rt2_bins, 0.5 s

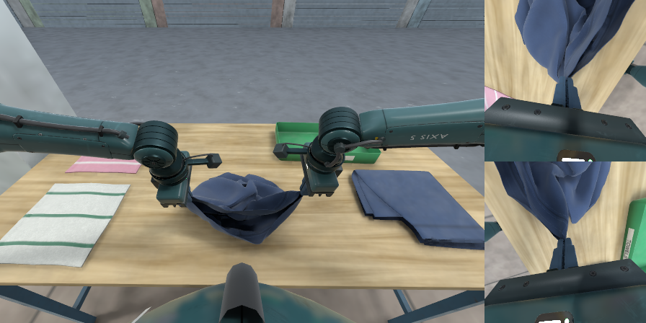R 429 -161 962, 21 0 -98, 98 -1 21, 2. L 414 138 953, 25 0 -97, -97 -2 -25, 2. Base. Head 0 42. Camera 113 0 1343, 74 0 -67, 0 -100 0

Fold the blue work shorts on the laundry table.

0 138 136 181 129 103 128 247 146 139 184 129 108 126 255 128 128 128 128 128
